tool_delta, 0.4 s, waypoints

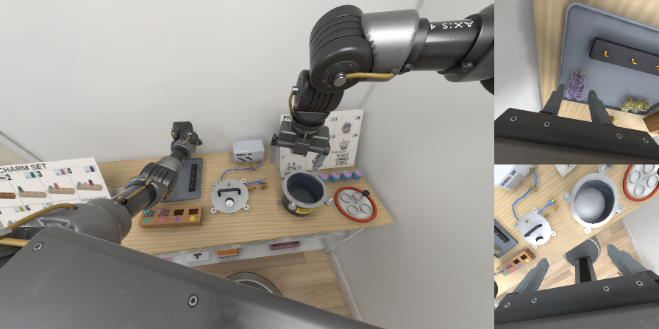R 133 358 308, 0 100 0, 97 0 -25, 110. L -360 662 586, -34 94 -5, 13 -1 -99, 44. Base. Camera 1493, 0 77 64, 100 0 0

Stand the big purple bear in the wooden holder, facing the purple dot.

R500500500500500500500 L511498533498501492500 B500500500
